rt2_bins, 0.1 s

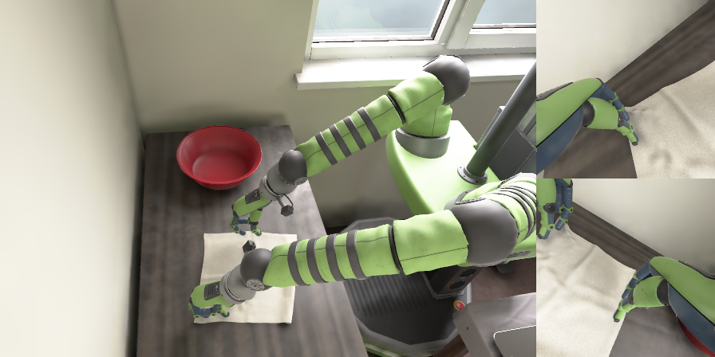R 677 96 848, -8 1 -100, 99 -13 -8, 10, tips 17 24 147, 15 64 144, 6 34 82. L 791 300 828, -8 1 -100, -99 14 8, 13, tips 17 -21 147, 15 -64 144, 6 -34 81. Camera 802 678 1703, -18 -66 -73, -98 18 7

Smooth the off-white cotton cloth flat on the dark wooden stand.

0 128 128 128 128 128 128 233 128 128 128 128 128 128 128 128 128 129 127 128 128 128 128 226 128 128 128 128 128 128 128 128 128
